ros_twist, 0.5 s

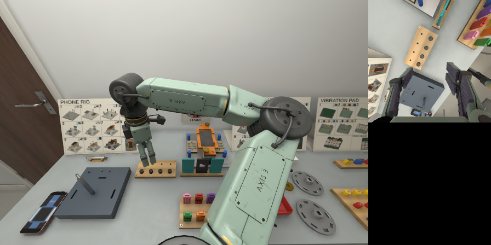R 559 141 190, 0 0 -100, -89 -45 0, 75. Base. Head 0 36. Camera 244 0 558, 81 0 -59, 0 -100 0

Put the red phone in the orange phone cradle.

twist: {linear: {x: -0.093, y: 0.255, z: 0.028}, angular: {x: -0.01, y: 0.00, z: 0.79}}
gripper: {position: 0.075}
cmd_vel: {linear: {x: 0.000, y: 0.000}, angular: {z: 0.000}}
head: {pan: 0.00, tilt: 0.00}
